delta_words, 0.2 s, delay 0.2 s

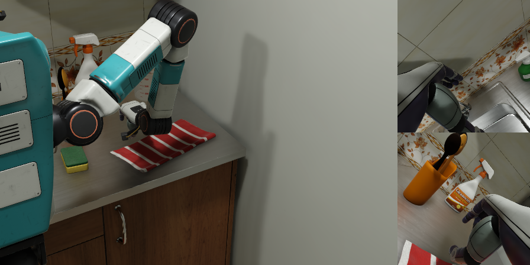R -197 1017 1595, -21 87 45, -46 -50 74, 28, tips 15 15 122, 15 80 123, 6 36 87, -9 31 79, -18 32 70. L -615 777 1558, 0 100 0, 53 0 -85, 93, tips 15 10 122, 21 -103 119, 4 -105 123, -13 -106 119, -28 -102 98. Camera 1086, 2 54 84, 100 -3 0

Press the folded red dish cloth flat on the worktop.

R left 47 down 20 near 26 tipnear 1 ccw 2 tipleft 3 open 1t500499500i500500500m500500500r500500499l500500500 L right 0
